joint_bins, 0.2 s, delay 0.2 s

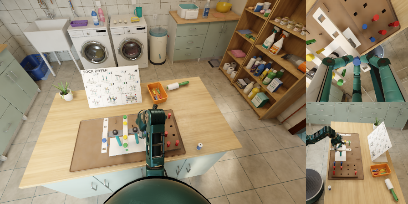R joints -4 13 119 22 -95 157, 467 71 1073, 1 3 -100, -81 -59 -3, 20, tips 0 -19 151, 16 9 151, -14 8 150. Torso joints 842. Base. Head 5 49. Camera 108 6 1735, 66 5 -75, 8 -100 0

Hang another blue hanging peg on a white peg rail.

145 140 92 150 130 83 38 128 128 128 128 128 128 128 128 128 128 128 128 128 128 128
